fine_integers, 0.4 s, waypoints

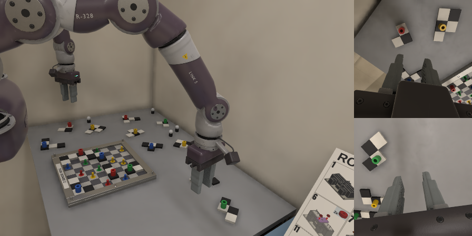R 513 -336 116, 0 1 -100, -99 -17 0, 34. L 334 371 158, 0 0 -100, 57 -82 0, 34. Base. Camera 132 -739 533, 53 75 -39, 83 -55 7
51272,-33637,11643,-23988,20226,60,3370,33435,37111,15847,29932,9459,-19,3425,0,0,0

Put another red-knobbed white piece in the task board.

51288,-33593,11651,-23981,20271,69,3370,33058,41038,5600,29949,9463,48,3425,-3,-2,2
